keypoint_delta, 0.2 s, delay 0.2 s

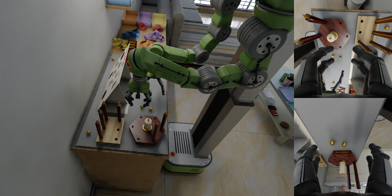R 90 719 720, -3 90 -43, 100 0 -7, 126, tips 19 -74 147, 18 74 147, -18 74 147, -18 -74 147. L 6 597 518, 1 100 0, -100 1 6, 47, tips 18 32 147, 18 -31 146, -18 -31 146, -18 31 147. Base. Camera 1645, 6 74 67, 100 -8 0

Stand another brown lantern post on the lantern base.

R500501500500499500500499500i500500500m500500500r500499500 L431498505501499499492500500t500500500i500500500m500500500r500500500 B500500500
